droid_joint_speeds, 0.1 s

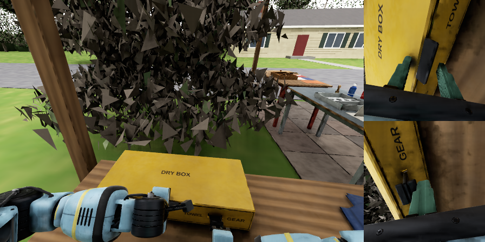R joints 108 4 -125 109 -160 75 29, 475 42 67, 76 20 -61, -59 -16 -79, 0. L joints 72 48 -74 127 19 -92 -3, 489 225 104, 66 17 -73, -71 -18 -68, 45. Torso joints 456. Base. Head 22 26. Camera 167 34 604, 83 34 -44, 38 -93 0

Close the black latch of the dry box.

[0.08, 0.03, 0.07, -0.02, 0.10, -0.06, -0.09, 1.00, 0.00, 0.00, 0.00, 0.00, 0.00, 0.00, 0.00, 0.60, 0.000, 0.000, 0.000, 0.00, 0.00, 0.00]
